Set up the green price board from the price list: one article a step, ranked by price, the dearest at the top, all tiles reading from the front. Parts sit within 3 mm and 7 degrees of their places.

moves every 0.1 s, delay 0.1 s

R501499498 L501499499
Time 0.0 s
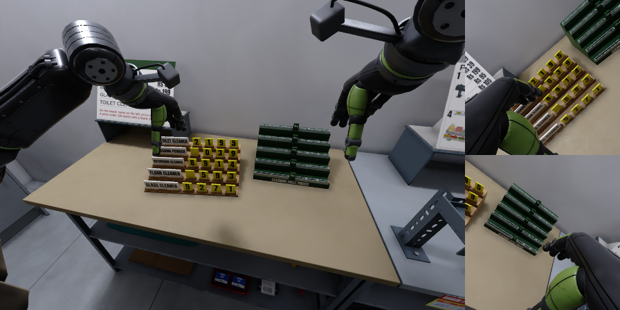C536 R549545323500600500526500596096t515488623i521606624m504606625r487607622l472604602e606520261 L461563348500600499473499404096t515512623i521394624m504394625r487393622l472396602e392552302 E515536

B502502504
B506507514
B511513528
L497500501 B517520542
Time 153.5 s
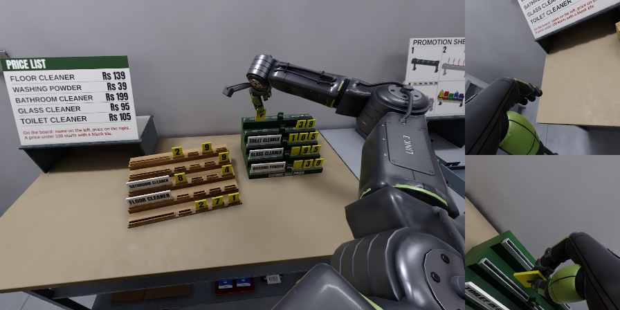C540 R526583410531594516484489598001t515539625i524554626m507554626r490542556l478542551e577546333 L381561274500600499558499419096t515512623i521394624m504394625r487393622l472396602e373550191 E464540

R558501514501502500500
R551508512502502500500
R541513509
R527518505
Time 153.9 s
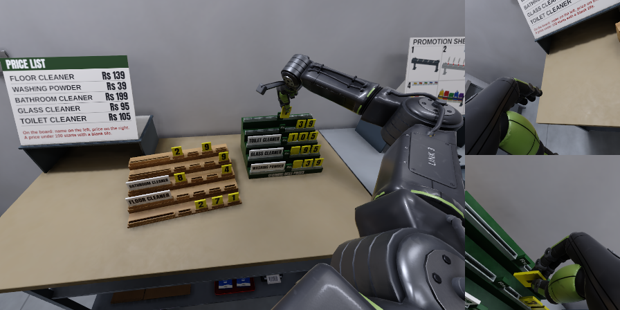C540 R553585418531594516487487598001t515539625i524554626m507554626r490542556l478542551e588550326 L381561274500600499558499419096t515512623i521394624m504394625r487393622l472396602e373550191 E464540

R516520502
R507517500
R503513499
R501506499
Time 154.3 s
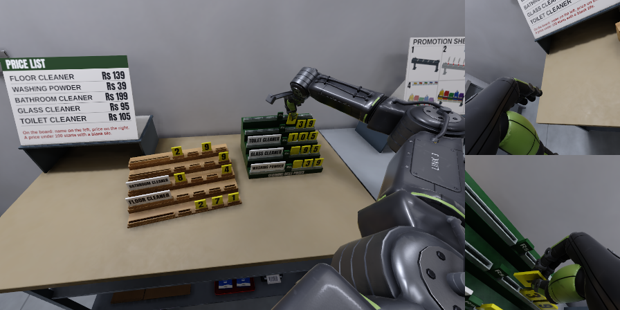C540 R560593419531593517487487598001t515539625i524554626m507554626r490542556l478542551e591553324 L380561274500600499558499419096t515512623i521394624m504394625r487393622l472396602e373550191 E464540

hold
R500498498
hold
R499499498
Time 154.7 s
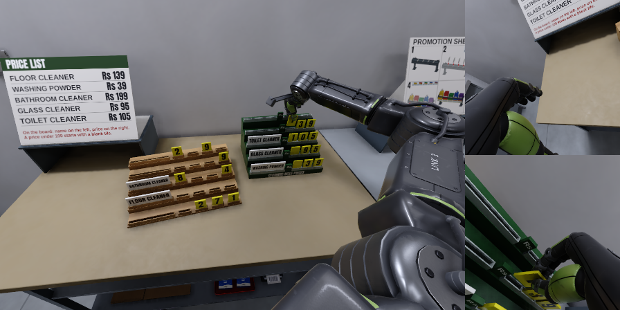C540 R560595419532593517487487598001t515539625i524554626m507554626r490542556l478542551e591553324 L381561274500600499558499419096t515512623i521394624m504394625r487393622l472396602e373550191 E464540

R498500498499499497500
R497502498498497494500
R497504498
R499505498i499495498m499493496r500501500
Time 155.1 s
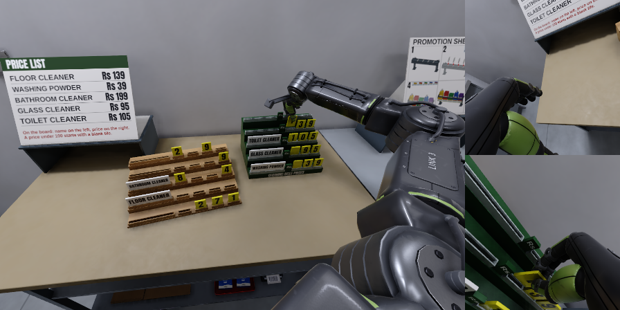C540 R559596419536592516484489598001t515539625i524554626m507554626r490542556l478542551e591553324 L381561274500600499558499419096t515512623i521394624m504394625r487393622l472396602e373550191 E464540

R500504499500500499500
R500504499
R500504499
R500504498
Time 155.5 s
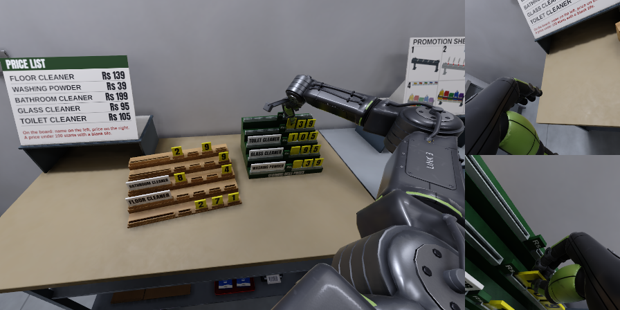C540 R559598419537592516484490598000t515539625i524554625m507554626r490543556l478542551e590554325 L381561274500600499558499419096t515512623i521394624m504394625r487393622l472396602e373550191 E464540

R500504499
R500505499
R500504499
hold
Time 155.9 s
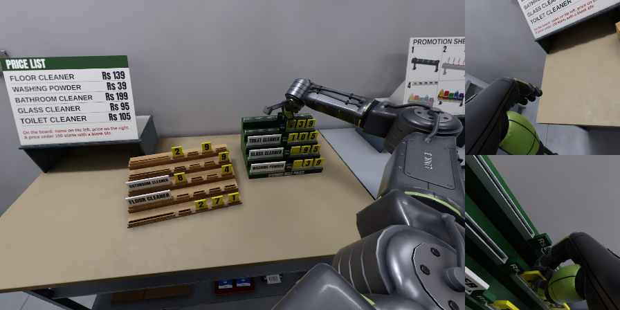C540 R559600419537592516484490598000t515539625i524554625m507554626r490543556l478542551e590554325 L381561274500600499558499419096t515512623i521394624m504394625r487393622l472396602e373550191 E464540

hold
hold
hold
R499498498
R498498498
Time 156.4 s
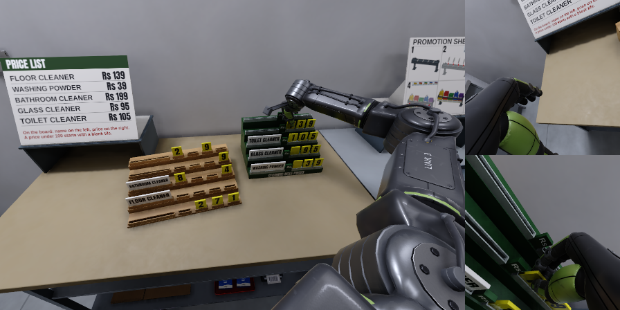C540 R559601419537592516484490598000t515539625i524554625m507554626r490543556l478542551e590554325 L381561274500600499558499419096t515512623i521394624m504394625r487393622l472396602e373550191 E464540

hold
hold
hold
Rt500507498i499497499m499496498
Rt500501500i500499500m500499500
